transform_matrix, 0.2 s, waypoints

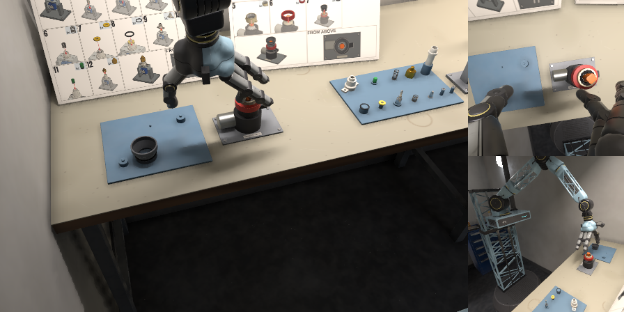R 783 244 122, 23 -6 -97, -22 -98 1, 124, tips 0 -76 176, 30 124 157, 0 71 178, -30 125 157. Base. Camera 87 403 693, 66 -21 -73, -30 -95 0
matrix: 0.950 -0.216 0.225 0.783 -0.208 -0.976 -0.059 0.244 0.233 0.009 -0.972 0.122; gripper: 0.124; thumb: 0.000 -0.076 0.176; index: 0.030 0.124 0.157; middle: 0.000 0.071 0.178; ring: -0.030 0.125 0.157
base: 0.000 0.000 0.000

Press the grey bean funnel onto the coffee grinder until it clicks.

matrix: 0.916 0.112 0.384 0.773 0.113 -0.993 0.021 0.307 0.384 0.024 -0.923 0.125; gripper: 0.108; thumb: 0.000 -0.070 0.176; middle: 0.000 0.060 0.178
